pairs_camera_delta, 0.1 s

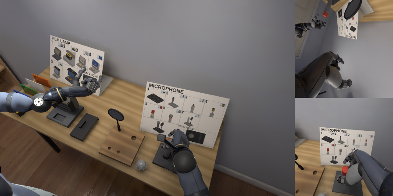R 84 183 806, -42 29 86, 56 -66 50, 29, tips 15 16 125, 15 77 125, 7 44 66, -10 42 57, -22 41 52. L -233 -101 784, 39 -87 30, -89 -44 -12, 39, tips 16 -10 124, 15 -84 125, 6 -43 74, -10 -40 66, -22 -40 59. Camera 1776, 1 -62 -78

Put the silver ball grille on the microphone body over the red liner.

R: position x=-51 y=+13 z=-12 rotation rx=-4.1 ry=-0.5 rz=-11.1 grip=+4 thumb thumb_x=+0 thumb_y=-3 thumb_z=+0 index index_x=+0 index_y=+3 index_z=+0 middle middle_x=-1 middle_y=+0 middle_z=+6 ring ring_x=+0 ring_y=-1 ring_z=+6 little little_x=+1 little_y=-1 little_z=+5 | L: position x=-1 y=+0 z=+0 grip=-1 thumb thumb_x=+0 thumb_y=+0 thumb_z=+0 index index_x=+0 index_y=+0 index_z=+0 middle middle_x=+0 middle_y=+0 middle_z=+0 ring ring_x=+0 ring_y=+0 ring_z=+0 little little_x=+0 little_y=+0 little_z=+0
